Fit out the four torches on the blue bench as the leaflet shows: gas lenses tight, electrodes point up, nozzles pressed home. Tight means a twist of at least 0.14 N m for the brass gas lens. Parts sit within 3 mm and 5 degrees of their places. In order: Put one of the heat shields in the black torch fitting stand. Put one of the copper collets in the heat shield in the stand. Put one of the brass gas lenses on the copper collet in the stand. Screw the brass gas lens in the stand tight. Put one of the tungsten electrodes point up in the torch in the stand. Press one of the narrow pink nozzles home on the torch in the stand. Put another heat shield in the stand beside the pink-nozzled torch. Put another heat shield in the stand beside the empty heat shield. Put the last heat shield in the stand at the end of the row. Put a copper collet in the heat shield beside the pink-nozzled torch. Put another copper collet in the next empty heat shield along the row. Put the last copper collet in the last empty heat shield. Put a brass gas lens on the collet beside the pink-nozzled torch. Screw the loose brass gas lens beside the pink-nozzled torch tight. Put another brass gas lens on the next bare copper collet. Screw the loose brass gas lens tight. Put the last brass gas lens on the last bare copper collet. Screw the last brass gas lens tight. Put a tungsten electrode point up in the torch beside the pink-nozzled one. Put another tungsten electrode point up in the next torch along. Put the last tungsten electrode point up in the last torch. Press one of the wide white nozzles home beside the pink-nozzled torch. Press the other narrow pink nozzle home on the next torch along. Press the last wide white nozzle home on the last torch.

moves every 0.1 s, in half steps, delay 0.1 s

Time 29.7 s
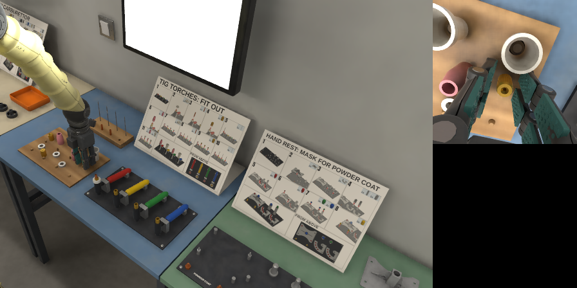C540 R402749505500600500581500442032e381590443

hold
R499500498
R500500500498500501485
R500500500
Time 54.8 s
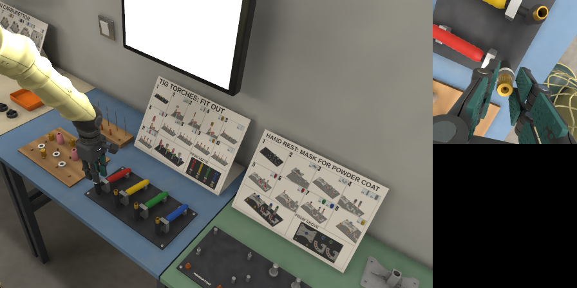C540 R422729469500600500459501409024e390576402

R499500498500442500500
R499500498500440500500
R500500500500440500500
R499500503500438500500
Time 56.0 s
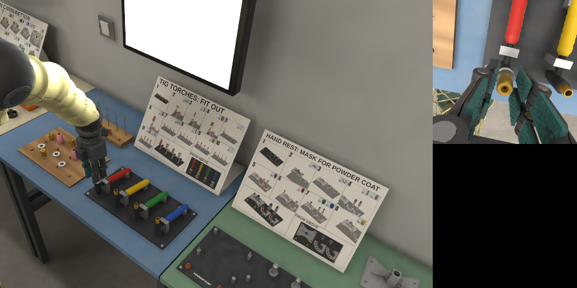C540 R422729469500600500581501441024e417586384

R498500501500438500500
R500500500500440500500
R500500500500440500500
R498500501500440500500
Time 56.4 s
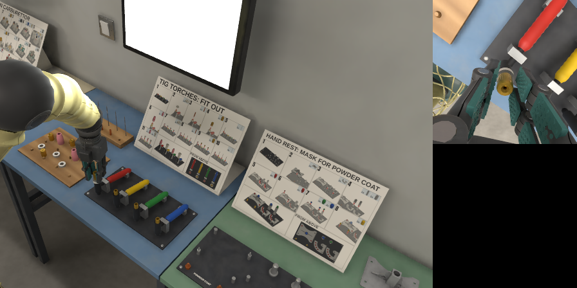C540 R422729469500600500599500484024e426592378

R498500501500442500500
R500500500500440500500
R500500500500440500500
R498500501500440500500
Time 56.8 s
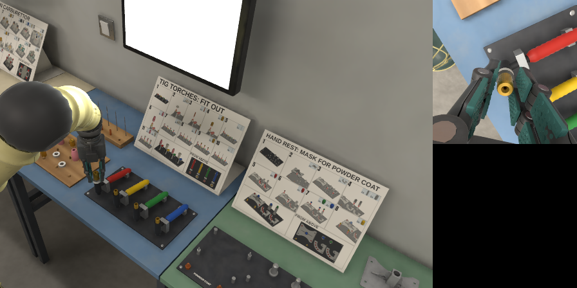C540 R422729469500600500595500530024e434599373

R498500501500440500500
R498500501500440500500
R500500500500440500500
R500500500500440500500
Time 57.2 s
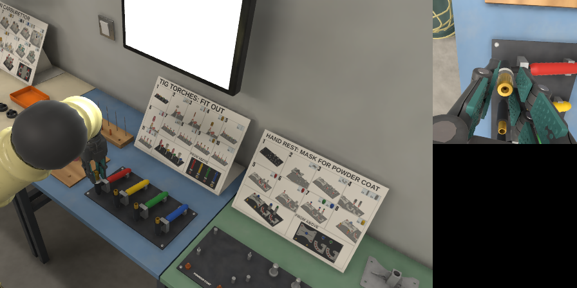C540 R422729469500600500572500570024e440605370

R500500500500442500500
R498500501500462500500
R498500501500486500500
R498498501
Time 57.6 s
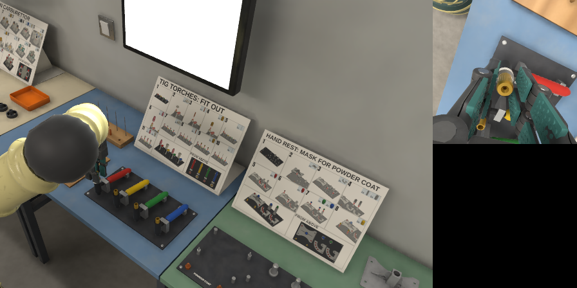C540 R422729469500600500544500590024e445611368

R498498501500500500500
hold
R500500500
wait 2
R498500501500500500476
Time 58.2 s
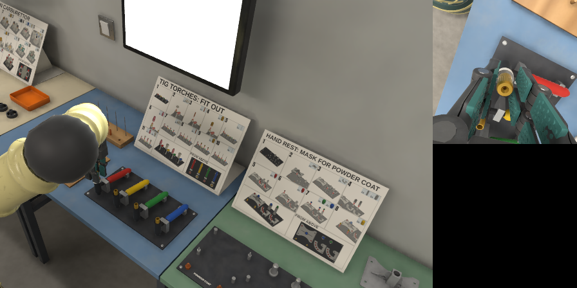C540 R422729469499600500544500590024e445611368

hold
hold
hold
hold
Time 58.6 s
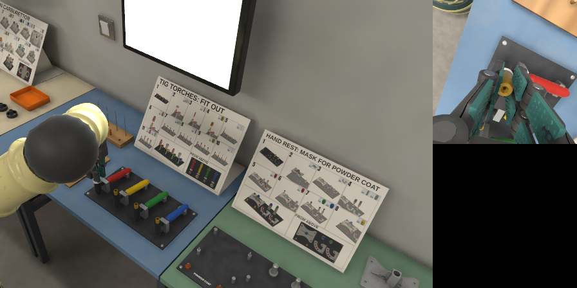C540 R422729469500600500544500590014e445611368

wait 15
R500500500500512500500
R500500500500544500500
R500500500500568500500
R498498501500576500500
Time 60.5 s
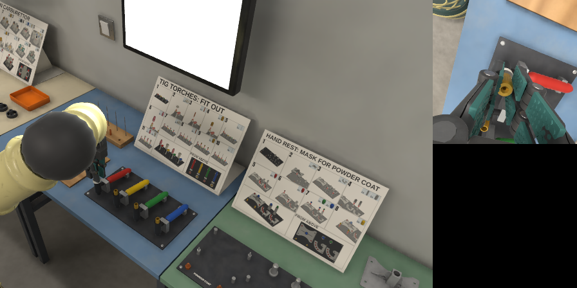C540 R422729469499600500557500582014e443608369

R498498501498578501500
R498498501498578501500
R498498501499576498500
R498498501497572499500
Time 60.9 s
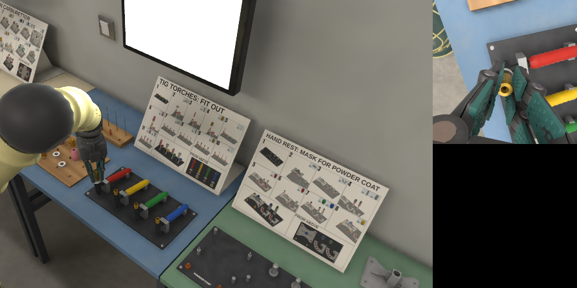C540 R422729469499600500593501537014e433598374

R498498501498568501500
R498498501500568500500
R498498501500566500500
R498498501498564501500
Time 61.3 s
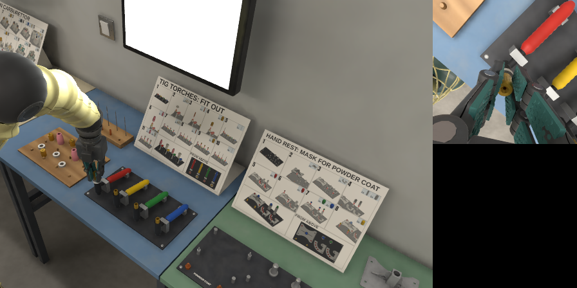C540 R422729469500600501599501484014e421589381

R498498501498562501500
R498498501500562500500
R498498501500564500500
R498498501498564501500
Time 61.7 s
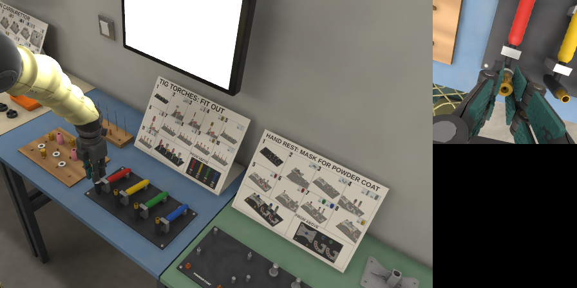C540 R422729469500600501580501440014e409582389

R498498501500564500500
R498498501500564500500
R498498501500566500500
R498498501500568500500
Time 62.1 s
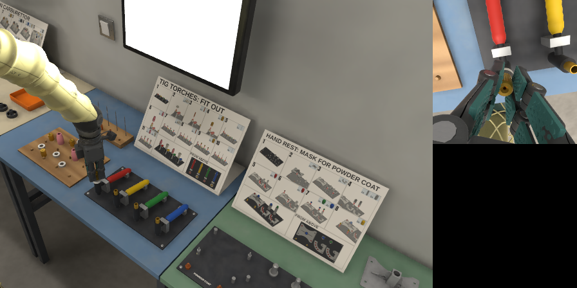C540 R422729469500600501541501409014e398578397

R498498501500570500500
R498498501500568500500
R498498501500568500500
R498498501500568500500
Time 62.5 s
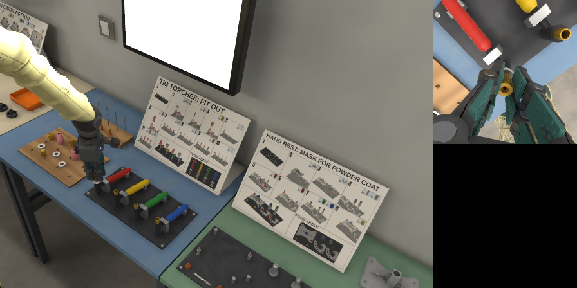C540 R422729469500600501490501401014e386575406

R498498501500548500500
hold
hold
R500500500500500500514
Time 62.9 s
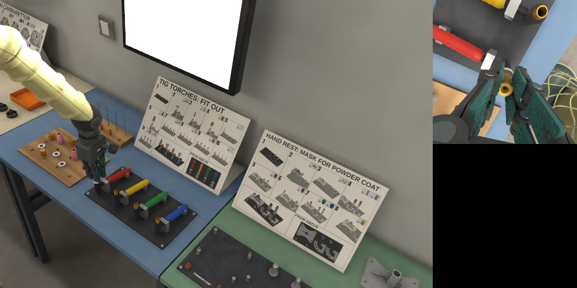C540 R422729469501600500456501410014e378575412

R500500500500500500510
hold
hold
hold
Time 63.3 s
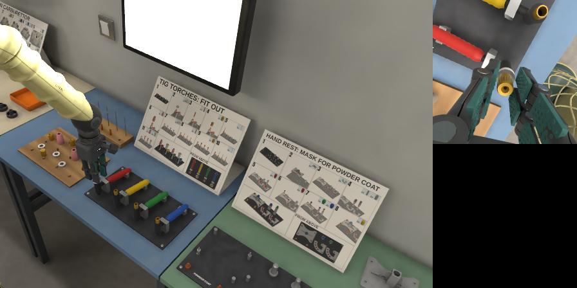C540 R422729469501600501456501410024e378575412

hold
hold
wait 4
R498500501500492500500
R498500501500470500500
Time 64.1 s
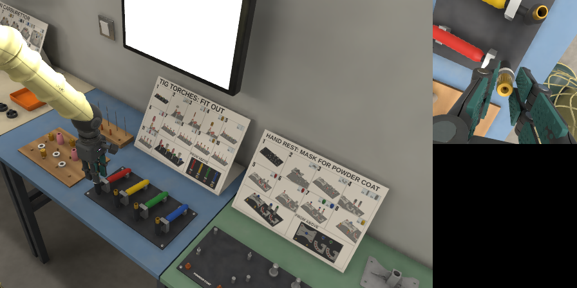C540 R422729469501600501456501410024e378575412

R500498500500450500500
R500498500500440500500
R500500500500438500500
R500500500500438500500
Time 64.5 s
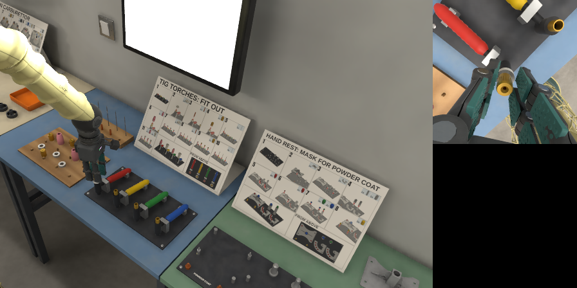C540 R422729469500600501488501401024e384575407

R500500500500440500500
R498500501500440500500
R498500501500440500500
R498500501500440500500
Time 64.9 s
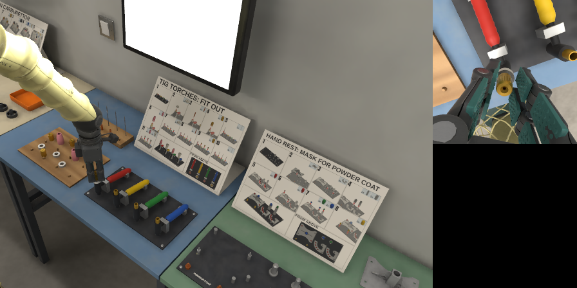C540 R422729469500600501534501406024e394577400

R500500500500440500500
R500500500500440500500
R497500499500442500500
R498500501500440500500
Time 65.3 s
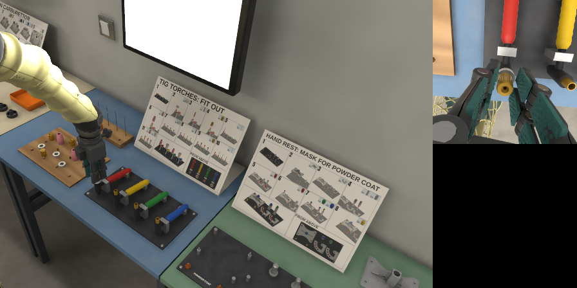C540 R422729469500600501573501431024e403580393

R500500500500440500500
R500500500500440500500
R498500501500440500500
R498498501500442500500
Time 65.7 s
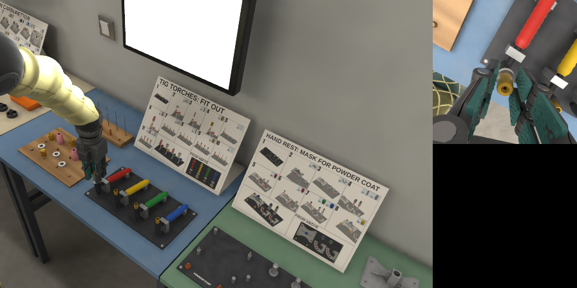C540 R422729469500600500596501472024e413584386

R500498500500440500500
R500500500500440500500
R500502500500440500500
R498500501500440500500
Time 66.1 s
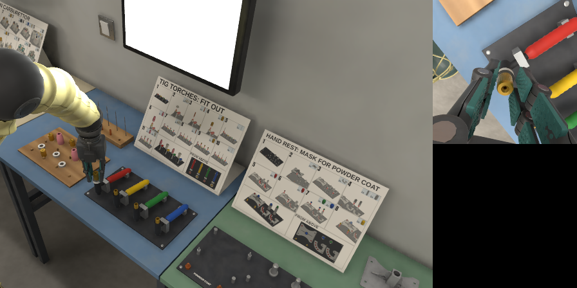C540 R422729469499600500599501517024e423590380

R498500501500440500500
R498500501500440500500
R500500500500442500500
R500500500500440500500
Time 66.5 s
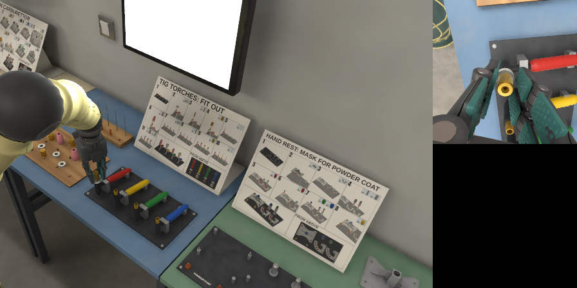C540 R422729469499600500580501559024e431596375

R500500500500440500500
R498500501500446500500
R498500501500470500500
hold
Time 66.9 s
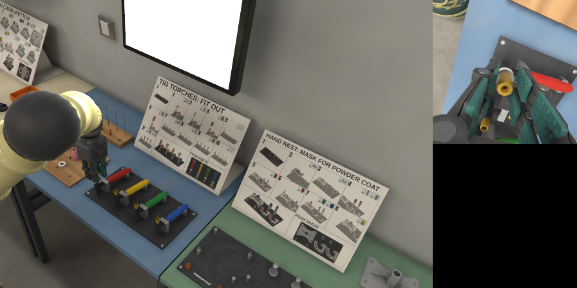C540 R422729469500600500547500588024e438603372

hold
hold
hold
hold
hold
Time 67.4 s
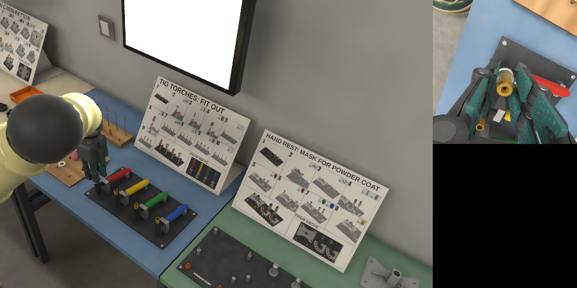C540 R422729469499600500544501590024e438603371

R500498500500500500476
hold
hold
hold
hold
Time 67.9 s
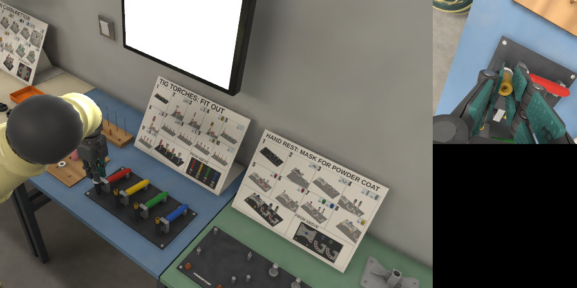C540 R422729469499600500544500590014e438603371

hold
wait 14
R497500499500510500500
R497500499500540500500
R497500499498566501500
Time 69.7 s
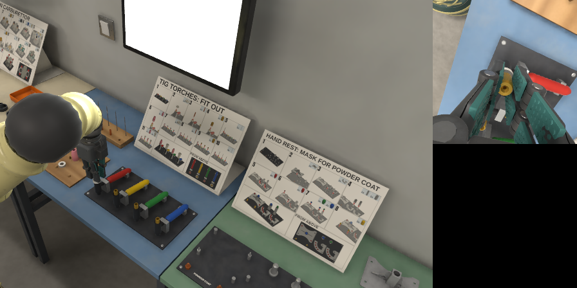C540 R422729469499600500550500587014e438603371

R498500501498576501500
R499500503500576500500
R499500503500572500500
R499500503500568500500
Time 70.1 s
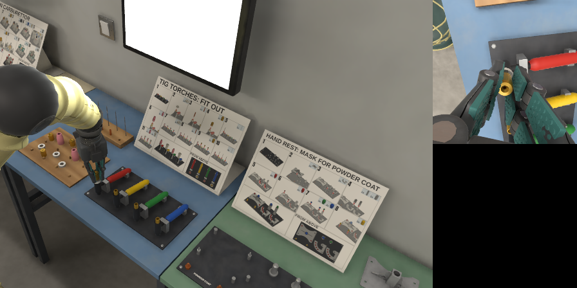C540 R422729469499600500588501547014e428594377

R498500501500568500500
R498500501500568500500
R498500501500566500500
R498500501500564500500
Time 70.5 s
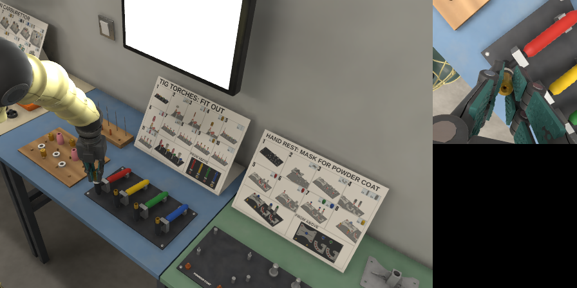C540 R422729469499600501600501497014e416586384

R498500501500564500500
R498500501500566500500
R498500501500564500500
R498500501500564500500
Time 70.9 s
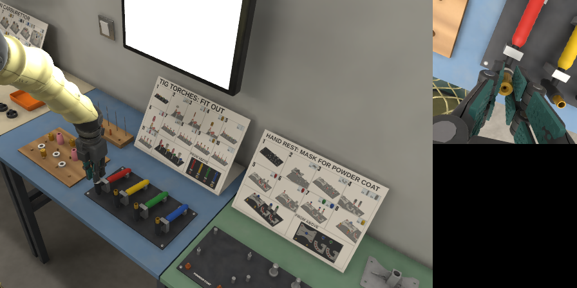C540 R422729469500600501586501450014e404580392

R498500501500566500500
R498500501500568500500
R498500501500566500500
R498500501500566500500
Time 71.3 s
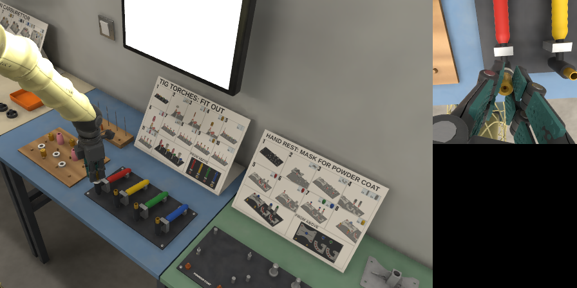C540 R422729469500600501551501414014e392576401

R498500501500568500500
R501500502500568500500
R501500502500568500500
R500500500500566500500
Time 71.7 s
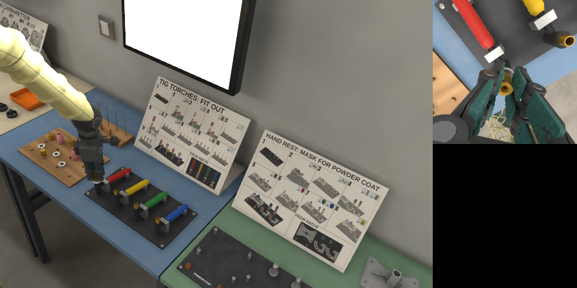C540 R422729469500600501501501400014e381575409

R500498500500566500500
R498498501500558500500
R498498501500532500500
hold
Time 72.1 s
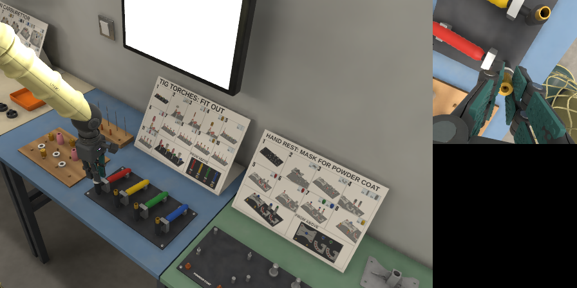C540 R422729469501600500457501410014e371575418

hold
R500500500500500500514
R500500500500500500510
hold
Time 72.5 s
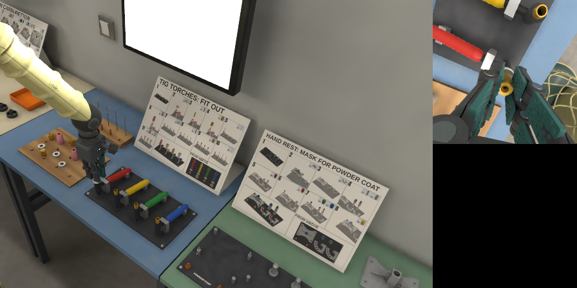C540 R422729469501600500456501410014e370575419

hold
hold
hold
hold
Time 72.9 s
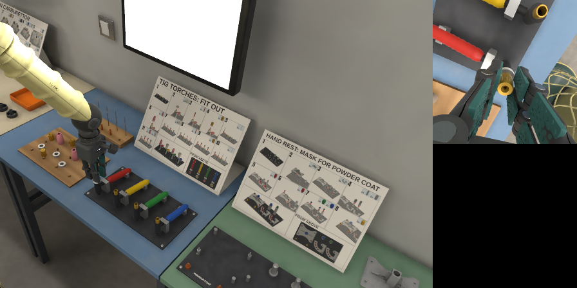C540 R422729469501600500456501410024e370575418

hold
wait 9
R498498501500492500500
R498500501500470500500
R500500500500448500500
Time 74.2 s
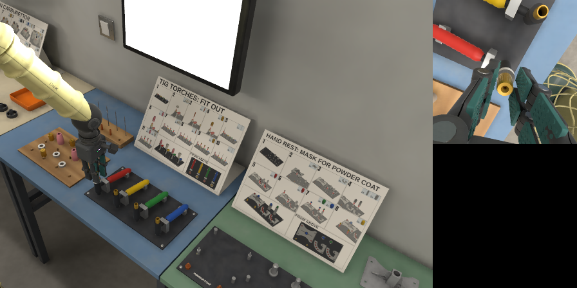C540 R422729469501600500458501409024e370575418

R502500499500440500500
R500500500500440500500
R497498499500440500500
R499498498500440500500
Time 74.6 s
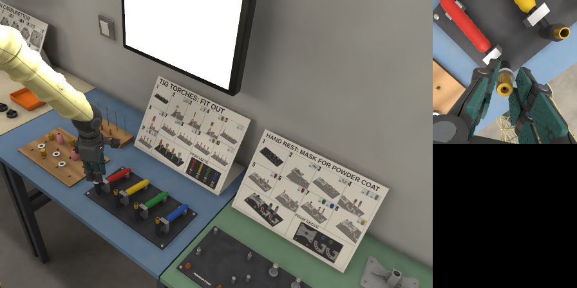C540 R422729469500600501499501400024e379575411

R500500500500440500500
R499500503500440500500
R499500503500440500500
R500500500500440500500
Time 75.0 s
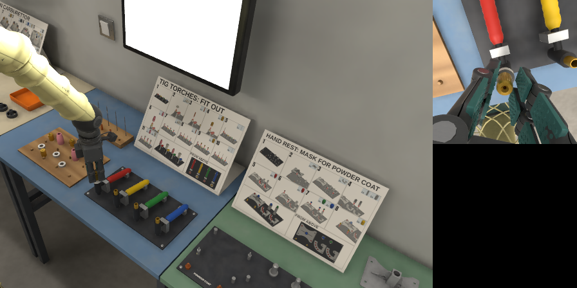C540 R422729469500600501545500411024e388575404

R499500498500440500500
R500500500500440500500
R500500500500440500500
R500500500500440500500
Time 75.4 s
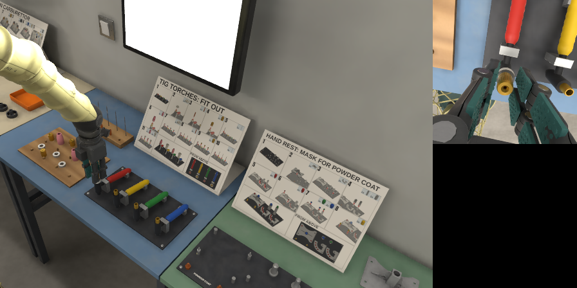C540 R422729469500600501580500440024e397578397

R500500500500440500500
R500500500500440500500
R498500501500440500500
R498500501500440500500
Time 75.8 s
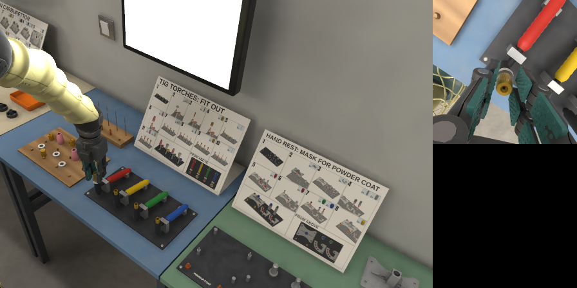C540 R422729469500600500598501482024e408581390

R498498501500440500500
R500498500500440500500
R500500500500442500500
R498500501500440500500
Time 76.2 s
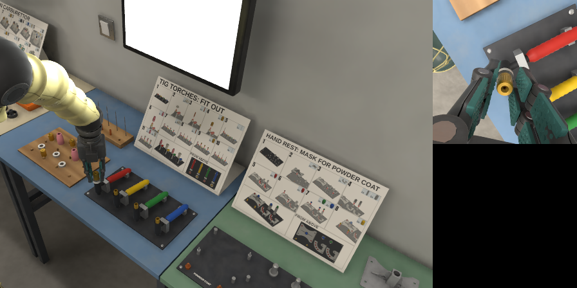C540 R422729469500600500596500528024e417586384

R498500501500440500500
R498500501500440500500
R500500500500440500500
R500500500500440500500
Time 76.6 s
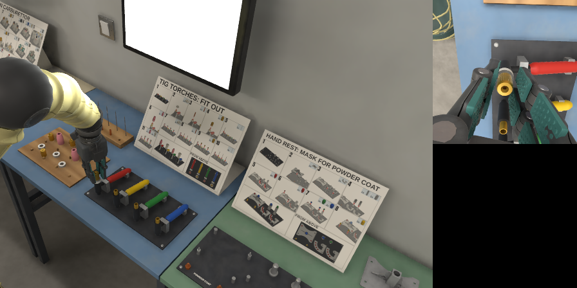C540 R422729469500600500573500568024e426593378

R497500499500448500500
R498500501500470500500
R498500501
hold
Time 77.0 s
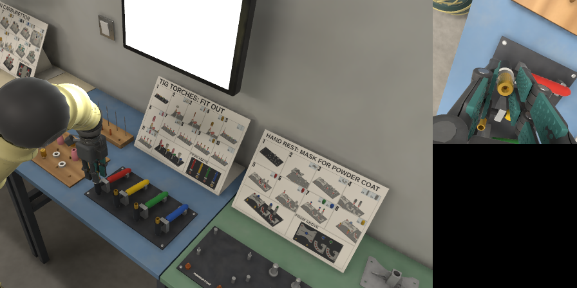C540 R422729469500600500544500590024e433598374

hold
hold
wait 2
R500500500500500500476
hold
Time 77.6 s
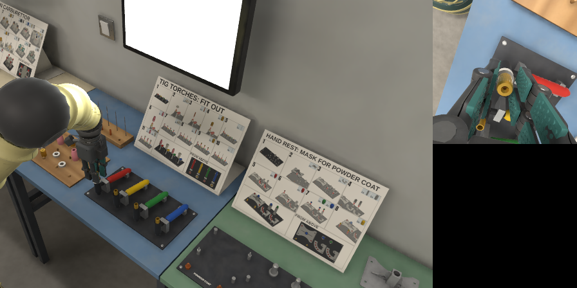C540 R422729469500600500544500590024e433598374

hold
hold
hold
hold
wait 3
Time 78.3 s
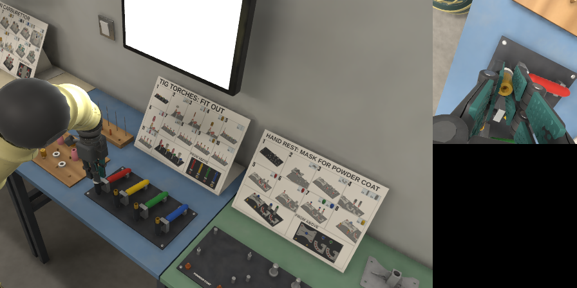C540 R422729469500600500544500590014e433598374

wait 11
R498498501500510500500
R498498501500538500500
R498500501500562500500
R498500501498570501500
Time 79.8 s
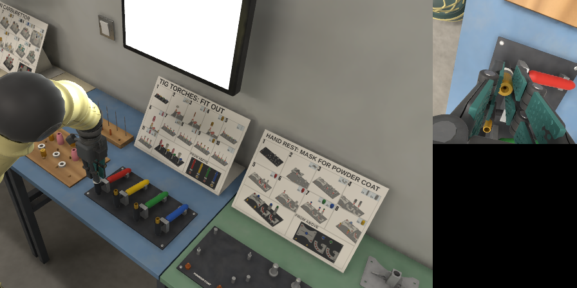C540 R422729469499600500561500579014e430596376

R498498501500570500500
R496498501500566500500
R498498501498564501500
R496498501500564500500
